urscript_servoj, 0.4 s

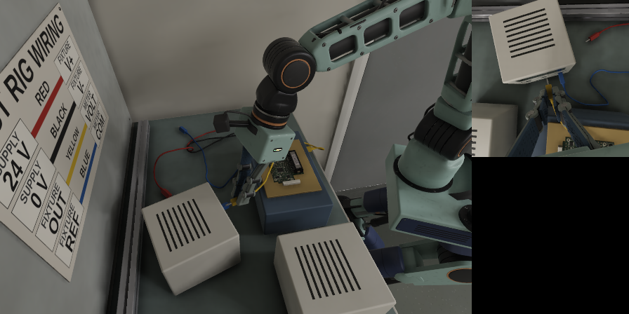R joints -50 12 -18 98 9 53 -16, 462 313 965, 22 21 -95, 70 -71 0, 11. Torso joints 196. Base. Camera 344 666 1447, 24 -66 -71, -95 -30 -4
servoj([-0.8762, 0.2142, -0.3219, 1.7100, 0.1604, 0.9241, -0.2858])
rq_move(235)
set_torso([0.196])
set_base([0.000, 0.000, 0.0000])

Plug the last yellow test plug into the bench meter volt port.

servoj([-0.9119, 0.2557, -0.3407, 1.8051, 0.2012, 0.7864, -0.3056])
rq_move(255)
set_base([0.000, 0.000, -0.0001])
